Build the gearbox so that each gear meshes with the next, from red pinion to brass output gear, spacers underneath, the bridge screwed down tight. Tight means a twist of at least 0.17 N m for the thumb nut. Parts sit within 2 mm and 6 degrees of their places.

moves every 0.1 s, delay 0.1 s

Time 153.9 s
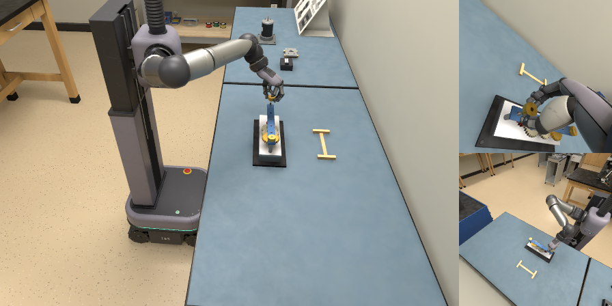C542 R538666503500600500588501452019t512522604i520553606m505554605r492536547e463619461

hold
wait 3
R499501500
R499504500500500499500
R499506501
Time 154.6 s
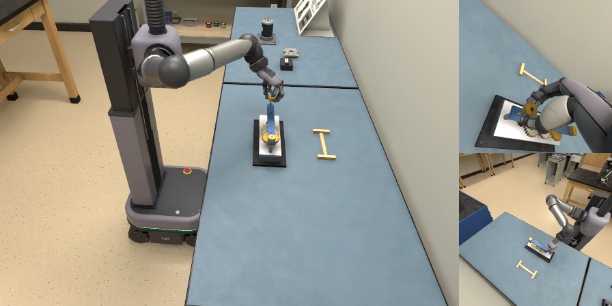C542 R538666503500600500588500452019t512522604i520553606m505554605r492536547e463619461

R499507501
R499506501
R499505501
R500503501
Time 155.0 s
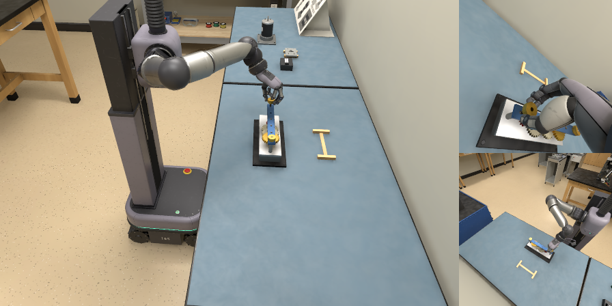C542 R538668503500600500588500452019t512522604i520553606m505554605r492536547e463620460

hold
hold
hold
R499502501
R499504501
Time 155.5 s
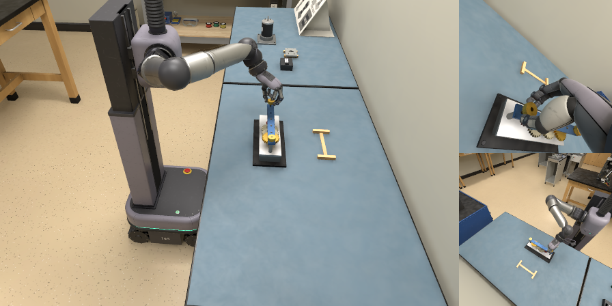C542 R538669503500600500588500452019t512522604i520553606m505554605r492536547e463620460

R499505501
R499505501499504501500
R499503501499524501500
R499502501500546501500
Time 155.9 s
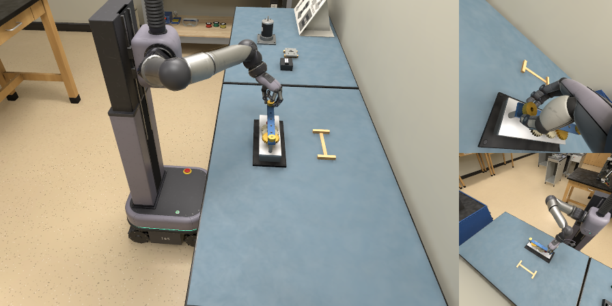C542 R538671503500600500586500449019t512522604i520553606m505554605r492536547e463620460

R499501501500562500500
R499500501499569500500t501511497i499493498m500496498
R499500501498571500500t501513497m500495498e539482548
R499500502498572500500t501514496i499492498e532476555
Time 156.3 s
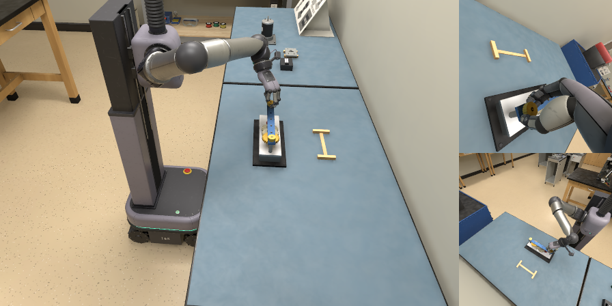C542 R538671502499600501534501406018t512522604i520553606m506554605r492536547e474613471

R499500502499572500500e526475559
R499500502499572500500e522481556
R500499501499572499500
R500499502499572499500
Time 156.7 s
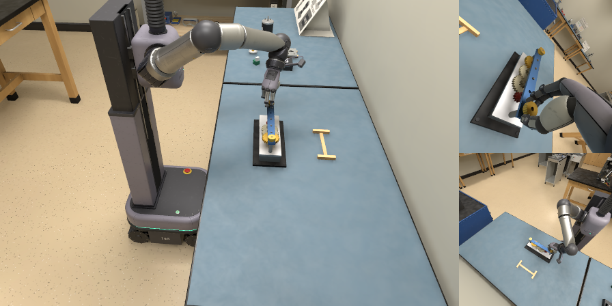C542 R538671502499600500453500412018t511523604i521553606m506554605r492536547e484606489

R500500502500572499500t503513497
R500500502500571500500
R500500501500571500500
R500500501500572500500
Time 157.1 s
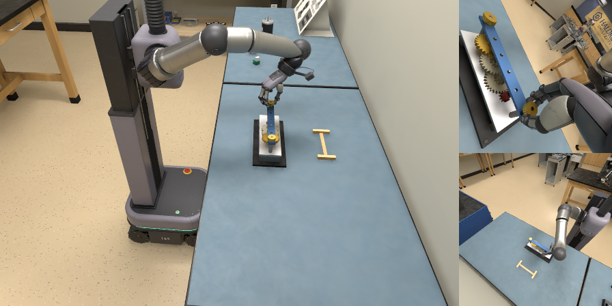C542 R538671503500600500403500476018t512523604i521553606m506554605r492536547e490610494

R500500501501572500500t502511497e491515466
R500500501501572500500e481518451
R500500501501572500500e471523441
R500500501501572500500e461525438
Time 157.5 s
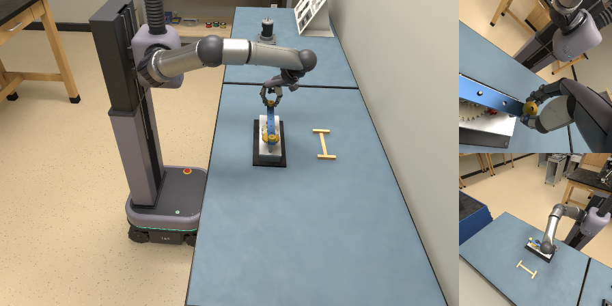C542 R538671503500600499417501556018t512523604i521553606m506554605r492536547e488615485

R500500501500573500500e454521443
R501499500500573499500
R501499500501573499500t503511497
R500500500501568498500
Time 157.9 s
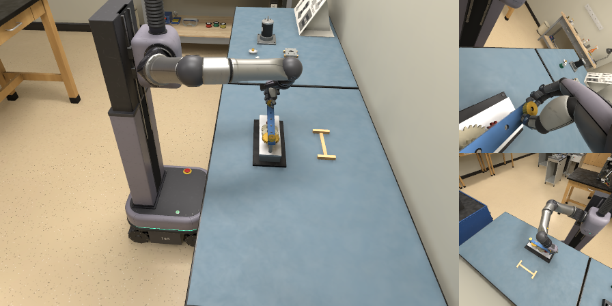C542 R538671503499600498486502599018t512523604i521553606m506554605r492536547e475621467

R500500501502549498500
hold
R501500501501510499500
hold
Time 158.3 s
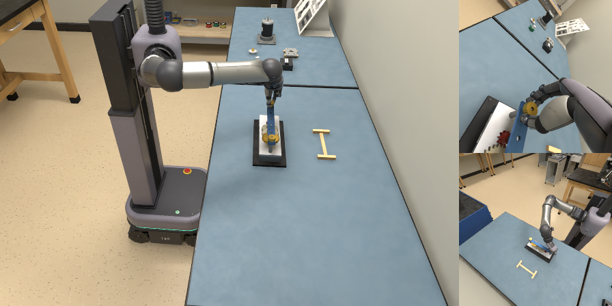C542 R538671503500600500538500593018t513523604i521553606m506554605r492536547e462621459

hold
hold
R500499501t501506499i499496499m500498500
R500498500500496500500t499500500i500499500m500500501
R500498500499477500500t500499500i500502500m500501500
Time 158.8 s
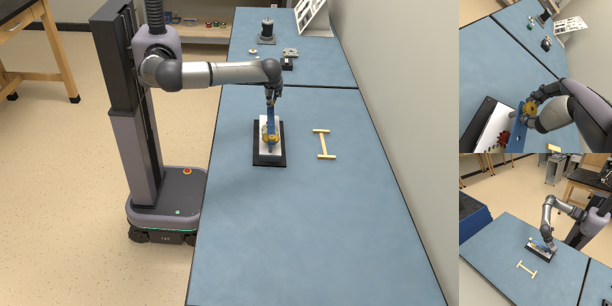C542 R538671503500600500539500592018t513522604i521553606m506554605r492536547e461621459

R500498500499454500500t500497500i500503500m500503499
R500499501500438500500t500496500i500503499m500504499
R500499502501431500500t500495500i500507499m500505500r500499502
R499499502501429500500t500498500i499507499m500505500r500499504
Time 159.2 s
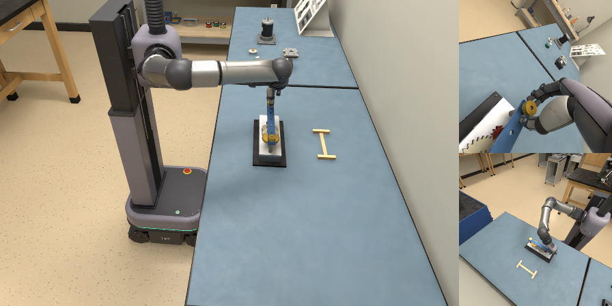C542 R538671502500600499499501600025t513520604i521557606m506558605r492536547e470621463

R499499502501428501500i499504500m500502500r500499504
R499499502500428501500i499500500r500499505
R500499502500428501500r500499504
R500499502500428500500r500499503e523489539
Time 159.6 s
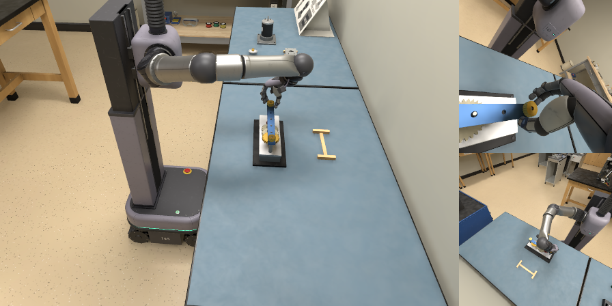C542 R538671502500600500425500566032t513517604i520563605m506561605r492535552e485623475

R499498502500428500500i500499500r500500502e513478537
R499497502499428500500r500500501e504468535
R498498502499428500500e495461533
R499498500499428500500e486456530
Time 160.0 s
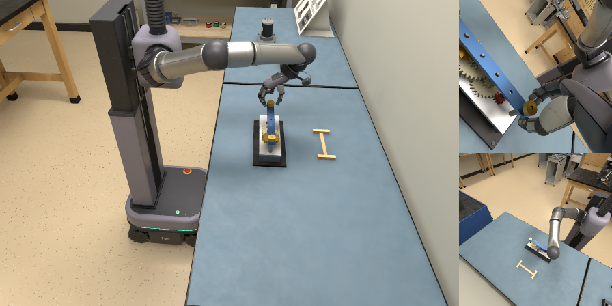C542 R538671503501600501401501489031t513517604i520561605m506561605r492534555e491617488

R499498499499429501500
R498498499499429501500e475469502
R498499500499429501500
R499499500500428500500
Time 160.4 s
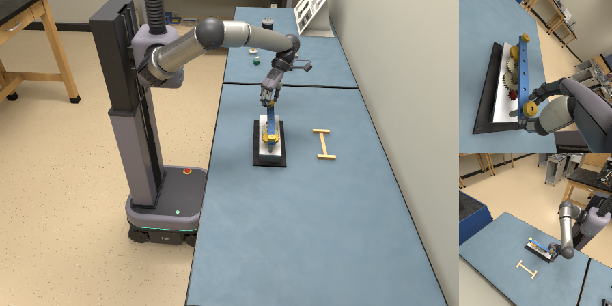C542 R538671503500600500442500419031t513517604i520561605m506561605r492534555e486605494

R499499501500428500500e466492464
R499499502500428500500
R499499502500428500500
R499499502500429500500
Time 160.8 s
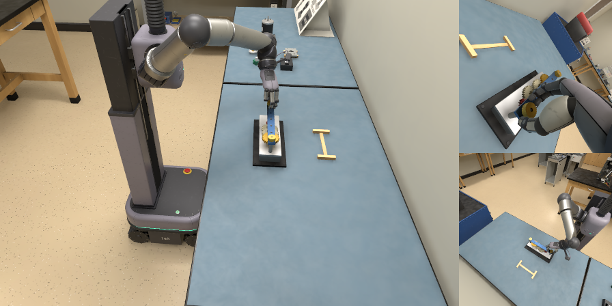C542 R538671502500600500522500402031t513517604i520561605m506561605r492534555e475601484

R499499502500432500500t500504500i500495500m499496500
R499499502499452499500t500505500
R500499502499474499500i500494500m500496500
Rt500504500i500496500m500496500
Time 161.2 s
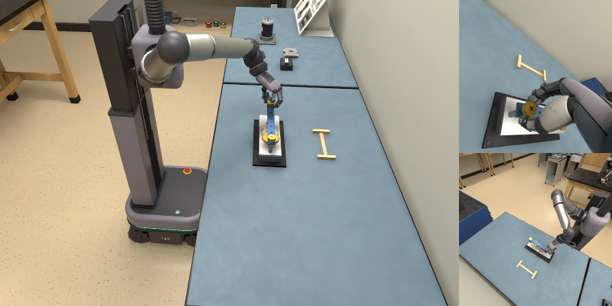C542 R538671502500600500583500445025t513520604i520558605m505558605r492534555e462607468

R501500502500501500500t499500500i500499500m500498500
R500500500500523500500t500504499i499498499
R500500500500546500500t501507498i499497499m500499499r500500498
R500499501500563500500t501505498i499498499
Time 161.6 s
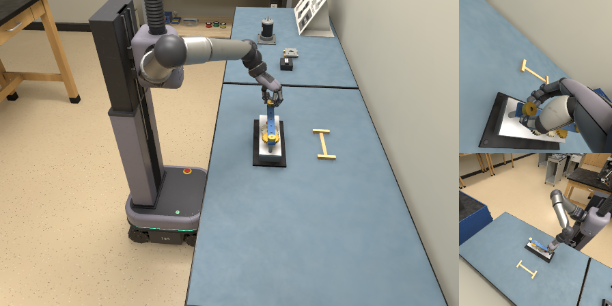C542 R538671503500600500584500446021t513521605i520555605m505556605r492534555e462607468

R500499502500569500500t501506499i500497500m500498500r500500497
R500499501499571500500t502507499i500496499m500498500
R500499501499572500500t502508499m500497499r500500498
R500499502499572500500t503510498i499496499r500500498
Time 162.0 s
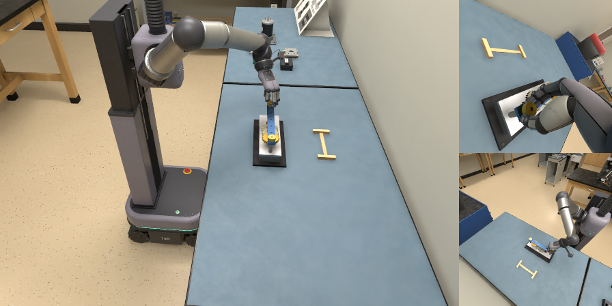C542 R538671502500600501524501403019t512522604i520554605m505555605r492534552e474601483

R500499502499572500500t503512497i499496499m500497499r500500498
R500499501499572500500t503512497i499495499m500496499r500500498
R500499501500572500500i499494498m500495498r500501498
R500499501500572500500t503512497i499493498m500494498r500501498
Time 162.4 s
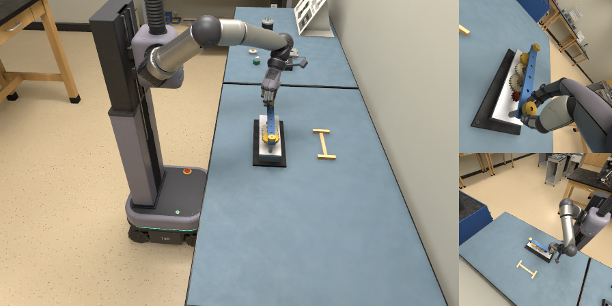C542 R538671503500600500444500417018t512524604i520554605m505555605r492534550e486605494

R500499501500572500500i499492498
R500499501500572500500
R500499501500572500500t503512497r500501499
R500499500500571500500e491514466
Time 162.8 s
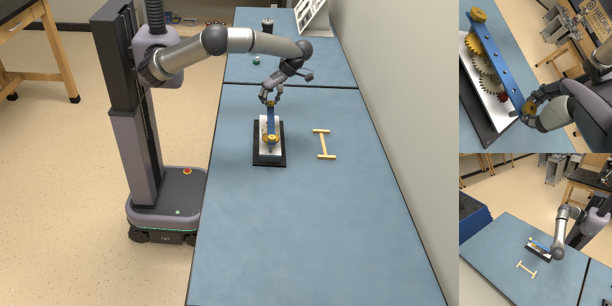C542 R538671503500600500401500487018t512524604i521554605m505555605r492535548e491611494

R500499500500572500500e482517452
R499499500501572500500e472521441
R499499500501572500500e461524438
R499499501501572500500e455522442
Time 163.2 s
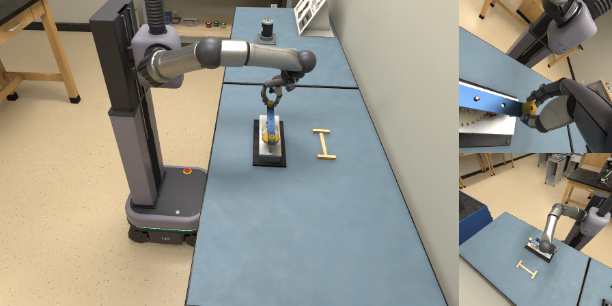C542 R538671503500600499424501564018t513524604i521554606m505554605r492536547e486616480

R499499501501572500500
R500499501501572500500
R500499501501568499500
R499499502501549499500
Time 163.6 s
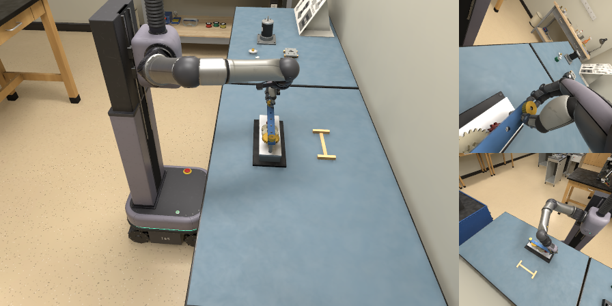C542 R538671503499600499497501600018t513524604i521554606m505554605r492536547e470621463

Rt504512497
R500499502
hold
Rt503509498i498495499m500497499
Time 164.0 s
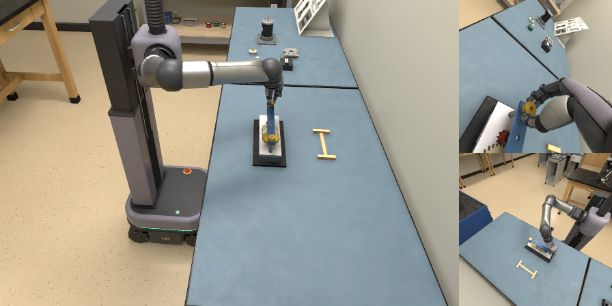C542 R538671503500600500538500592018t513523605i521554605m505554605r492536547e461620459

hold
Rt501505499i499497499m500499499
R499500501t500501500i501500500m500499500
R499500501500488500500t500499500i501501500m500501500
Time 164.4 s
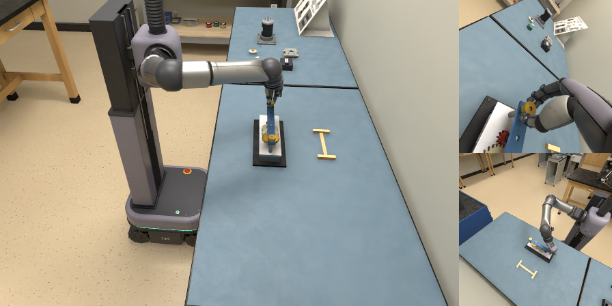C542 R538671503500600500539500592019t514523605i520554606m505554605r492536547e461620459

R499500501500466500500t500498500i501503500m500503500
R500500501500445500500t500496500i500504500m500504500
R500500501500434500500t500495500i500506500m500505500r500499502
R500499502501429500500t499497499m500504500r500499504
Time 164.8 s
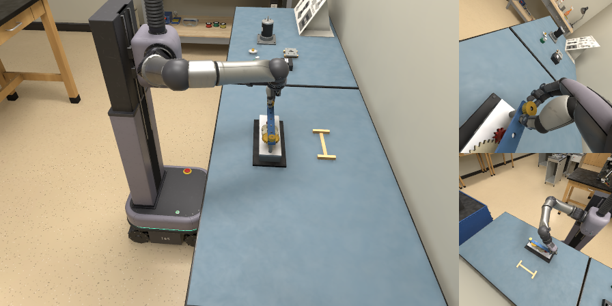C542 R538671502500600499509501600024t514520605i521557606m505557605r492536547e468621462

R500499502501428500500i499502499r500498505
R500499502501428500500t499500500r500499505
R500499502500428501500r500499504
R499499502499428501500e528497538
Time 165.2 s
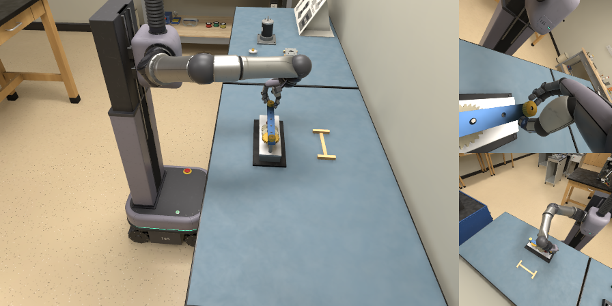C542 R538671502501600500432500574031t513517604i520561605m505561605r492534552e484623474

R499498502499429500500e518484538
R499498501499429500500r500500501e508474535
R499498501499428500500e499464534
R499498501499428500500e491458532
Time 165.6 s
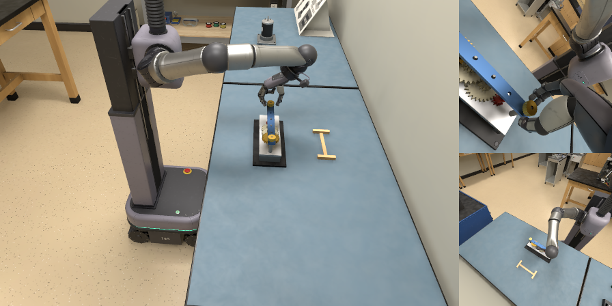C542 R538671503501600500400501510031t513517605i520561605m505561605r492533555e491619486

R499498500499428501500e483457525
R498498499499429501500
R498498499500429501500
R499499500500428501500
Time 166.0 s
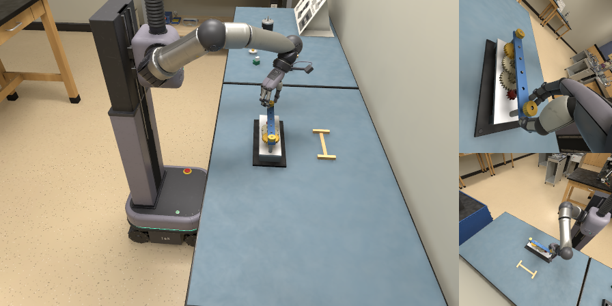C542 R538671503500600500434500425031t513517605i520561605m505561605r492533555e487606494

R499499501500428500500
R499499502500428500500
R499499502500429500500
R499499502500429500500
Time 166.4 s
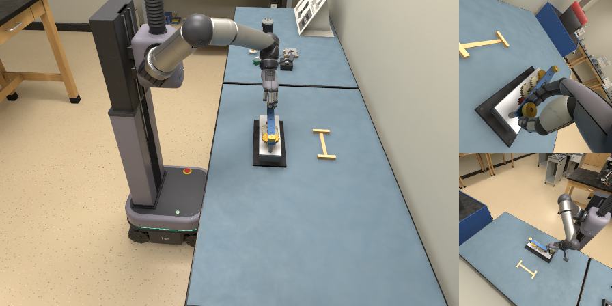C542 R538671502500600500511500401031t513517605i520561605m505561605r492533555e477600486

R499499502500429500500e458524446
R499499502500441499500t500506500i500496501m500496501
R500499501499463499500
Rt500505500i500495500m500495500
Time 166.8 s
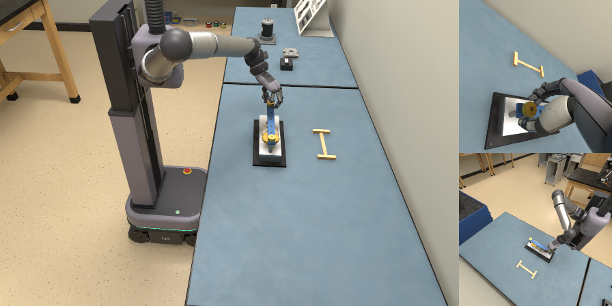C542 R538671503499600501579501439029t513519605i520560605m505560605r492533555e463606469

Rt500501499i500498499m500499499
R500499502500511500500t500505499i500497499m500498499r500500499
R500499500501535500500t501510497i499496499m500496498r500500498
R500499501500555500500t501513497i499495499m500495498r500500497
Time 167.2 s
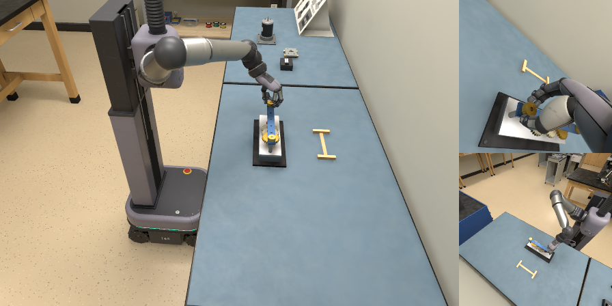C542 R538671503500600500586500449021t512522604i520556605m505556605r492533555e461608467

R501499501499567500500t502512497
R501499502499571500500t503513497i499495499m500496499r500500498
R500499501499572500500r500500498
R500499501499572500500r500500498
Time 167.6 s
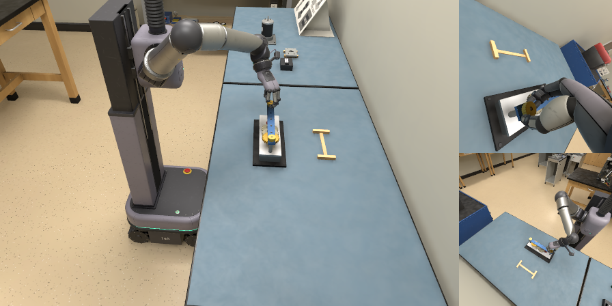C542 R538671503499600500534501406019t511523604i519554605m506554604r492534552e473601481

R500499501499572500500r500500498
R500499501499572500500r500500498
R500499501499572500500
R500499501499572500500r500501498
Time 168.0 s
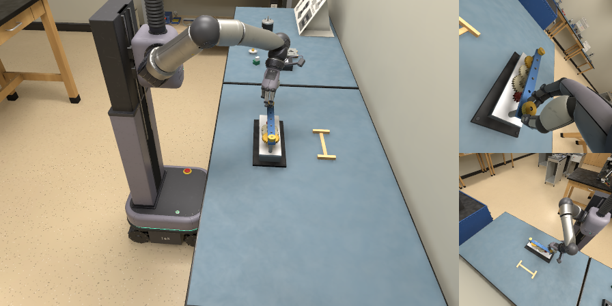C542 R538671503500600500453500412018t511524604i519555605m506555605r492534550e484604492

R500499501500572500500
R500499500500573500500
R500499500500573500500
R500499500500572500500t504511497i500493498r500501499e496512476
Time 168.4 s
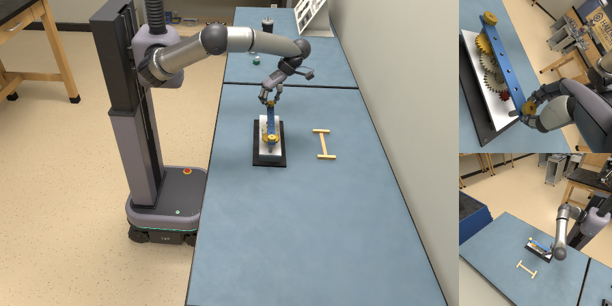C542 R538671503501600500406500466018t511524604i519555605m506555605r492534548e491611494

R500499500500572501500e486516460
R499499500501573501500e477519447
R499499500501573501500e467522440
R499499500501573500500e458524439
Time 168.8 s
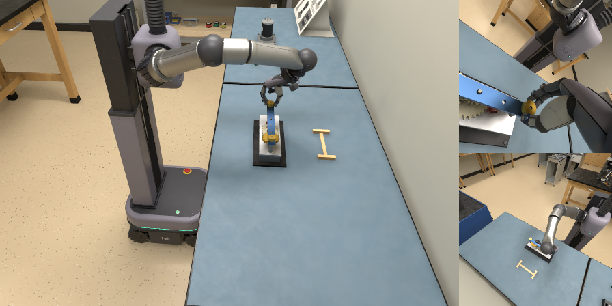C542 R538671503501600499417501555018t512524604i521555605m506555605r492535547e487616483

R499499500501573500500
R499498500501573500500e447511455
R499499501501573500500
R499499501501560499500
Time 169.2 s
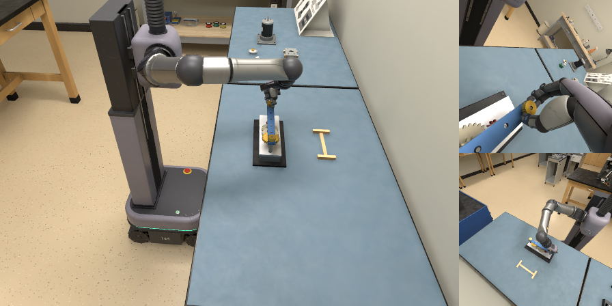C542 R538671502500600498486501599018t512524604i521555605m506555605r492535547e473621465

R498498502502537499500
R499498502502517499500
R499499502
hold
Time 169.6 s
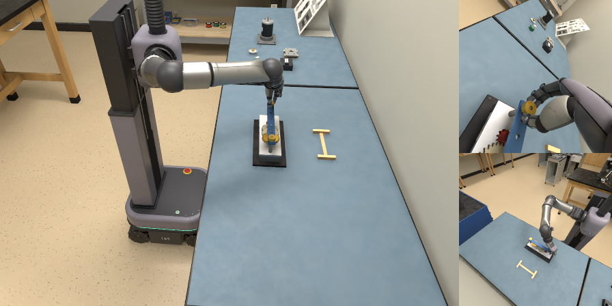C542 R538671502500600500538500593018t512524604i521555605m506555605r492535547e461621459

Rt504508498i498496499m499498500r500501500
Rt503506498i499497499
R499499502t501502500i500499500m500499500r499500500
R499500502499496500500t499500500i501501500m501501500r500499500
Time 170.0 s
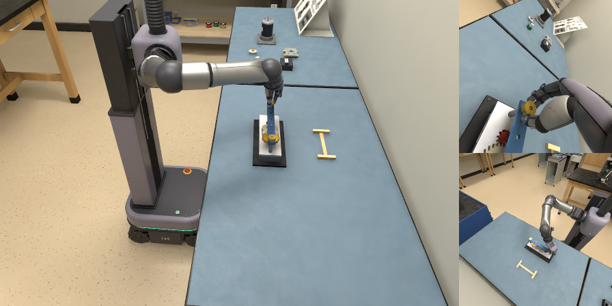C542 R538671502500600500539500592019t512523604i520555605m505555605r492536547e461621459

R499500501499477500500t500499500i501502500m501502500
R499500501499455500500t500498500i500503500m500504500
R500500501500438500500t500496500i500504500m500504500
R501499502501431501500m500504500
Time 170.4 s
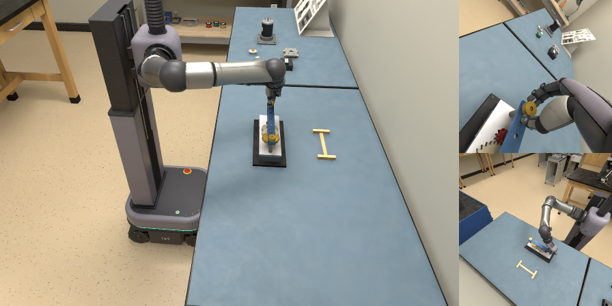C542 R538671502500600499518501598023t512522605i521557605m506557605r492535547e465622461

R500499502501429501500t500497500i500502500m500502500r500500502
R500499502501428501500t501499500r500499504
R499499502500428500500t501499500r500499506
R499499502500428500500i499501500m500501500r500499505
